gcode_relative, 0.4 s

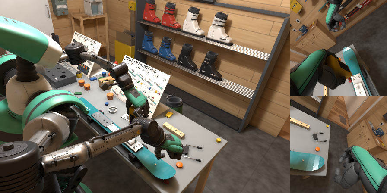R 300 -478 226, 2 0 -100, 92 -38 2, 6, tips 17 32 107, 18 63 108, 6 44 74, -10 40 66, -21 39 59. L 347 -256 247, 1 -1 -100, -13 99 -1, 36, tips 15 -21 124, 21 -72 126, 4 -72 126, -12 -62 121, -28 -68 109. Base. Camera -129 -749 817, 61 57 -55, 71 -71 5

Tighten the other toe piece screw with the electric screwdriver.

T1 G91 G1 X0.0 Y0.0 Z0.0 A0.0 B0.0 C0.0 S5.8
T2 G91 G1 X-6.3 Y0.0 Z-10.1 A-0.1 B-0.2 C-6.6 S20.5
